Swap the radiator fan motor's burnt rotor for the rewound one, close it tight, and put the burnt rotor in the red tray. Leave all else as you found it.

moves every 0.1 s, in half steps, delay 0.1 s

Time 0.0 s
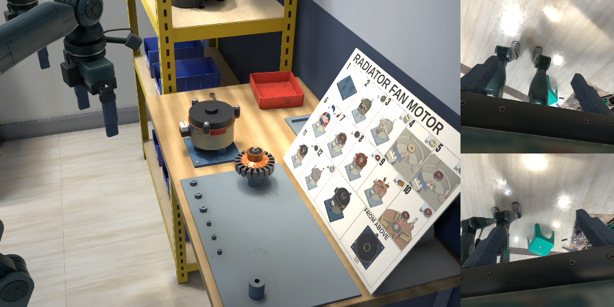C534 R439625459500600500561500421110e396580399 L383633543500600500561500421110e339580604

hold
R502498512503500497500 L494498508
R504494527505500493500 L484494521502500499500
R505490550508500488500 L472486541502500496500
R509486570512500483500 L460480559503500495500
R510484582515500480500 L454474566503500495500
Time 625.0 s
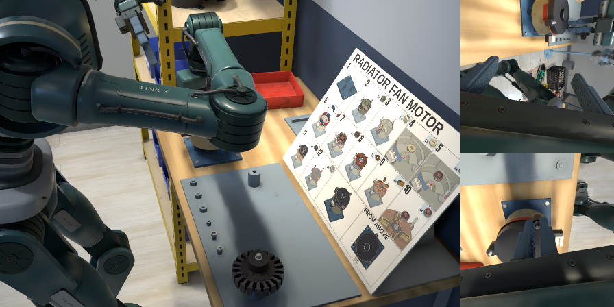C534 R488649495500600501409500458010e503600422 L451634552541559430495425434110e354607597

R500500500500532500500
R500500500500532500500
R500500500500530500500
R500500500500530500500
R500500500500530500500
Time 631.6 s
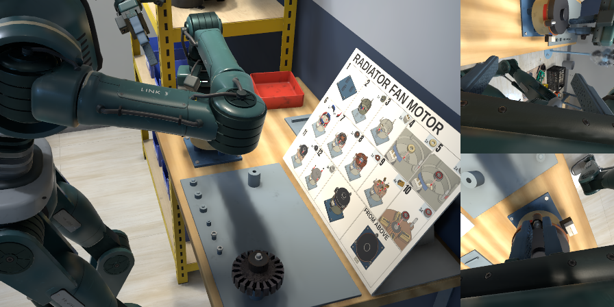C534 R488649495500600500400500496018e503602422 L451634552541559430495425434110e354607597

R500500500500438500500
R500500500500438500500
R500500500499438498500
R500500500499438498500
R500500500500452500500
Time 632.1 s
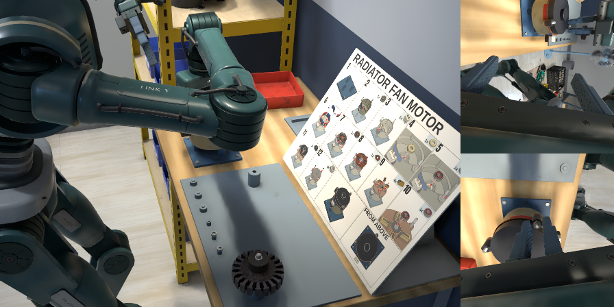C534 R488649495501600500419501442018e503600422 L451634552541559430495425434110e354607597

R500500500500476500500
R502500499
hold
hold
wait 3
R499500498500500500495
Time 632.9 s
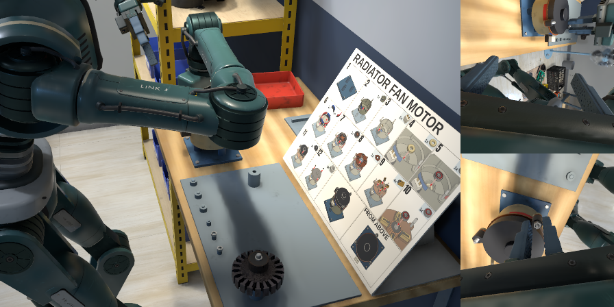C534 R488649495501600500429501429018e503599422 L451634552541559430495425434110e354607597

hold
R500500500500500500497
hold
R500500500500500500497
hold
hold
R500500500500500500497
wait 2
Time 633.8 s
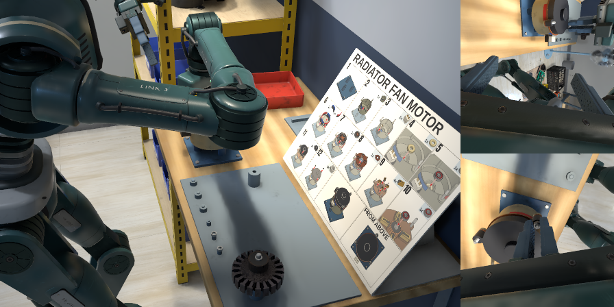C534 R488649495501600500429501429010e503599422 L451634552541559430495425434110e354607597

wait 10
R500500500500518500500
R499500498500550500500
R497500500501572502500
R497500500501580502500
R500500500500580500500
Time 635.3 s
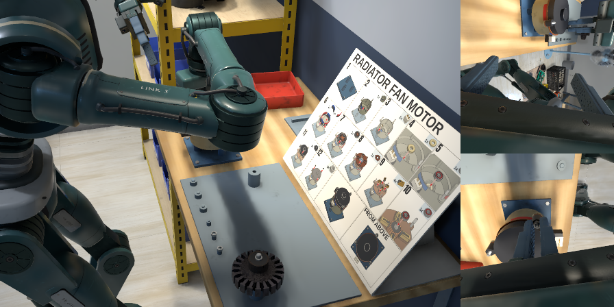C534 R488649495500600501408501461010e503600422 L451634552541559430495425434110e354607597

R500500500500580500500
R500500500501582502500
R500500500501582502505
R500500500500580500500
R500500500500468500500
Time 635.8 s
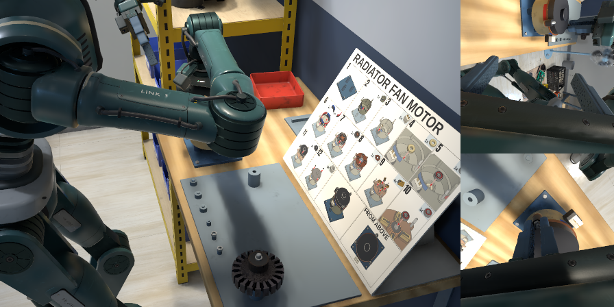C534 R488649495500600501406500534011e503603422 L451634552541559430495425434110e354607597

R500500500500436500505
hold
hold
hold
R500500500500500500515
R500500500500500500506
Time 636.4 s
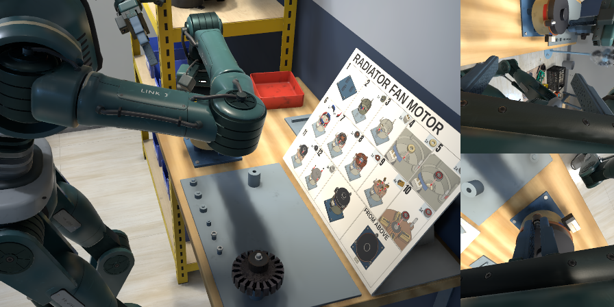C534 R488649495500600501401500514011e503602422 L451634552541559430495425434110e354607597

hold
hold
hold
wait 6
R500500500500486500500
R500500500500462500500
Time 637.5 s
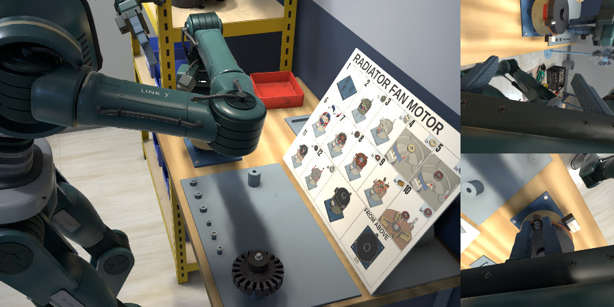C534 R488649495500600501401500513017e503602422 L451634552541559430495425434110e354607597

R500500500500444500500
R500500500500438500500
R500500500499438498500
R500500500499438498500
R501500502500450500500
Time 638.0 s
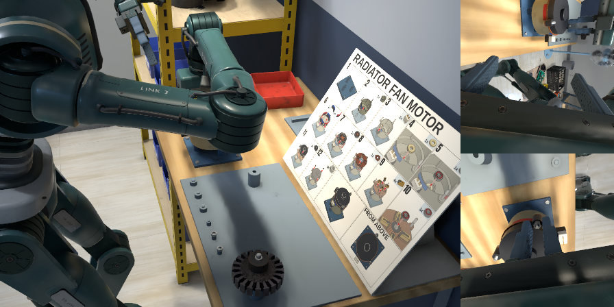C534 R488649495501600500407501462017e503601422 L451634552541559430495425434110e354607597

hold
hold
R500500500500500500500
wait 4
R500500500500500500484
hold
hold
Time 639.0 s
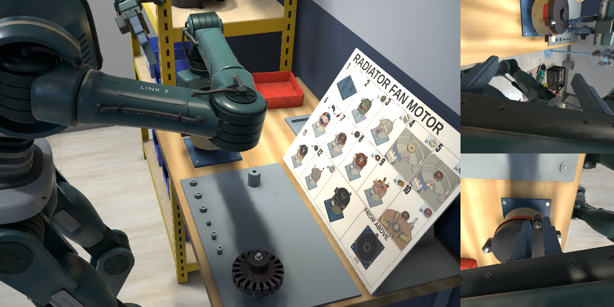C534 R488649495500600500415500447012e503600422 L451634552541559430495425434110e354607597

hold
hold
hold
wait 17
R500500500500504500500
R500500500500514500500
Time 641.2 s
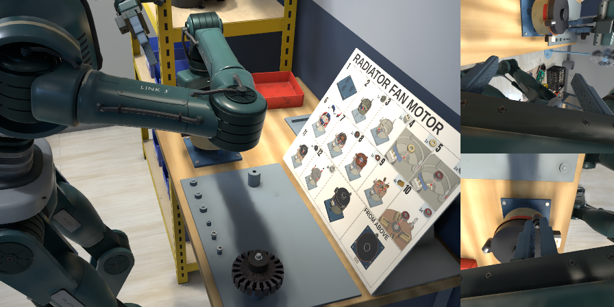C534 R488649495500600500415500448010e503600422 L451634552541559430495425434110e354607597

R500500500500520500500
R500500500500522500500
R500500500500522500500
R500500500500522500500
R500500500500522500500
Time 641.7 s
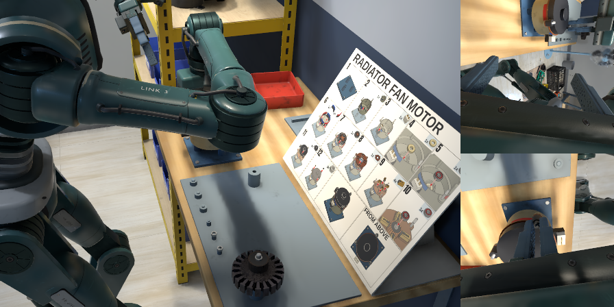C534 R488649495500600500407500464009e503601422 L451634552541559430495425434110e354607597

R500500500500524500500
R500500500500524500500
R500500500502522499500
R500500500502522499500
R500500500500524500500
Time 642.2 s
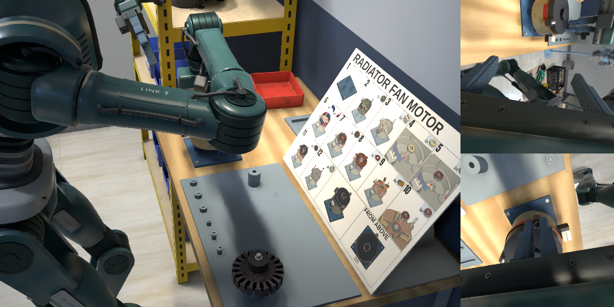C534 R488649495500600501401501483010e503601422 L451634552541559430495425434110e354607597

R500500500500492500500
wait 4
R500500500500500500514
R500500500500500500508
hold
hold
hold
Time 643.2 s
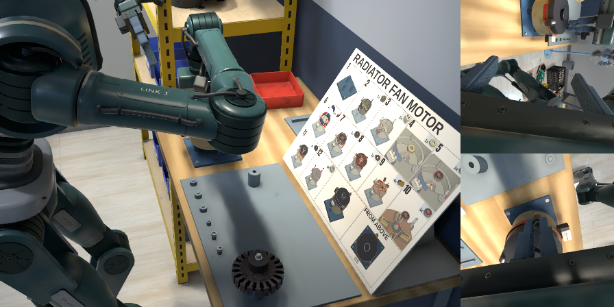C534 R488649495500600501402500481010e503601422 L451634552541559430495425434110e354607597

hold
hold
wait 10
R500500500500498500500
R500500500498494501500
R500502500498490501500
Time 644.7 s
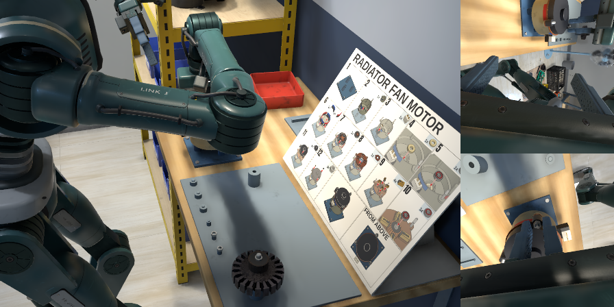C534 R488649495500600501402500481018e503601422 L451634552541559430495425434110e354607597

R500502500497488500500
R500502500499492498500
R501500502500496500500
R500500500
hold
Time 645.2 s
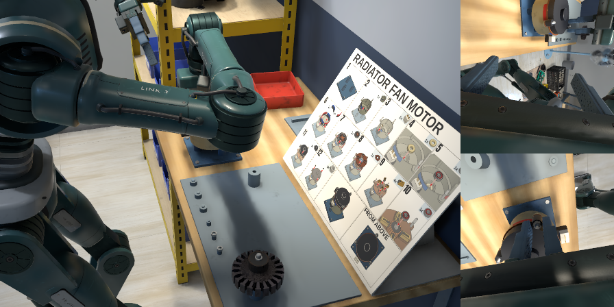C534 R488649495500600499404500474018e503601422 L451634552541559430495425434110e354607597

hold
R500500500500500500483
hold
hold
hold
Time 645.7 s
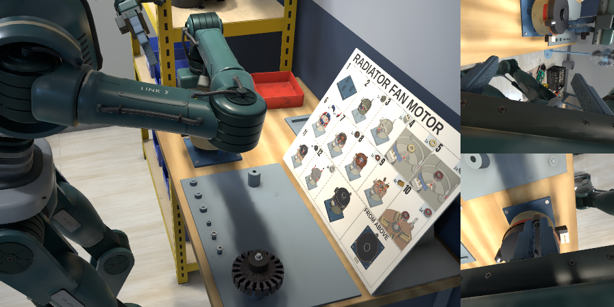C534 R488649495500600499404500473010e503601422 L451634552541559430495425434110e354607597

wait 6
R500500500500506500500
R500500500500510500500
R500500500500512500500
R500500500500512500500
hold
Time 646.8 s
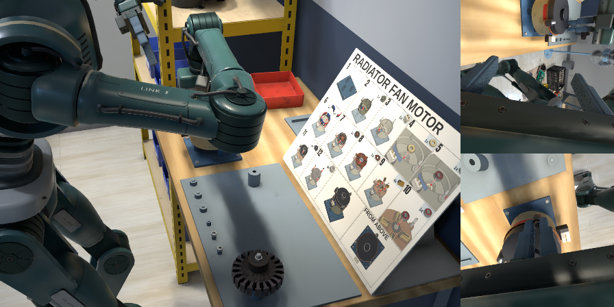C534 R488649495500600499402500478010e503601422 L451634552541559430495425434110e353607597

R500500500500504500500
hold
hold
hold
R501500502500506500500
R501500502500510500500
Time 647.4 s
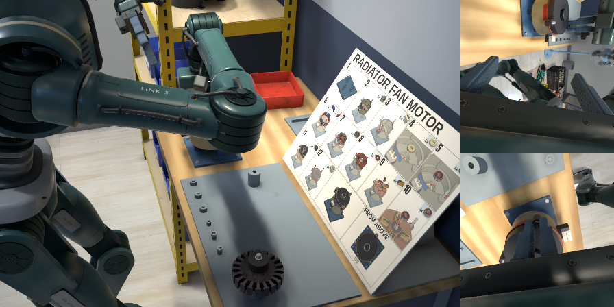C534 R488649495500600499402500482010e503601422 L451634552541559430495425434110e354607597

R501500502500512500500
R503500500500512500500
R503500500500510500500
hold
hold
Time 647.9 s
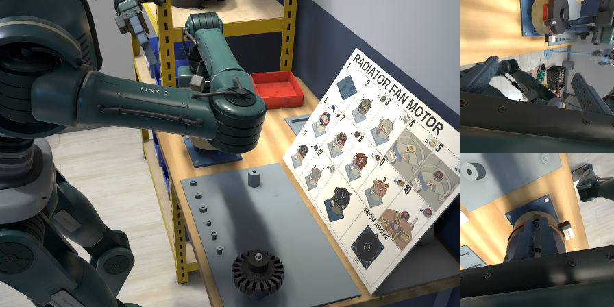C534 R488649495500600499400500490010e503602423 L451634552541559430495425434110e353607597

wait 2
R503500500500506500500
R501500502500510500500
R501500502502512499500
R501500502502512499500
hold
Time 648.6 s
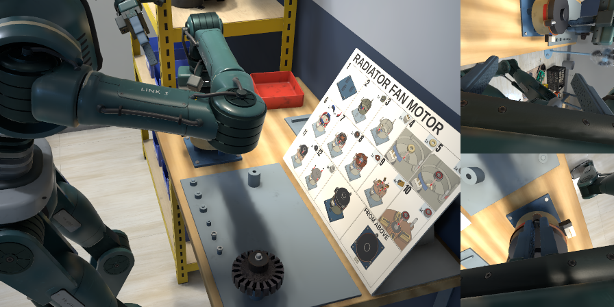C534 R488649496500600500400500497010e503602423 L451634552541559430495425434110e354607597

R501500502500504500500
hold
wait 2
R501500502500500500514
R501500502500500500509
hold
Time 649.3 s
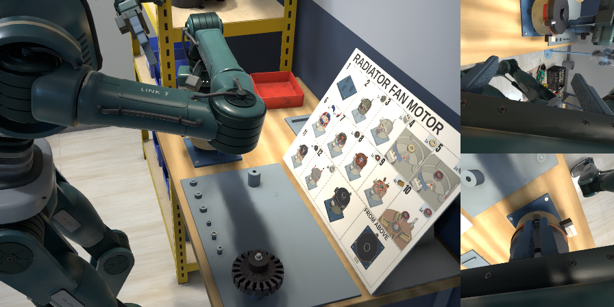C534 R488649496500600499400500499011e503602423 L451634552541559430495425434110e354607597

hold
hold
hold
R500484500500496500500
R500470497500490500500
R500472487500480500500
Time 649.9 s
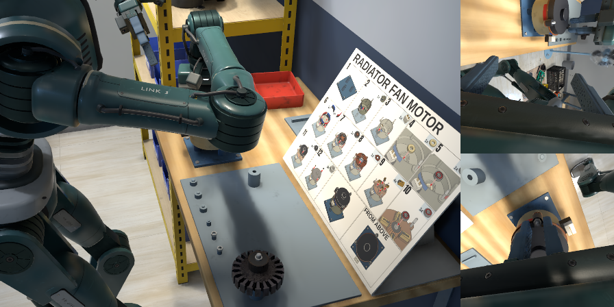C534 R488647496500600500400500497019e503601423 L451634552541559430495425434110e354607597

R498482476500474500500
R500486472500468500500
R500486472500466500500
R500490472500466500500
R500494469500468500500
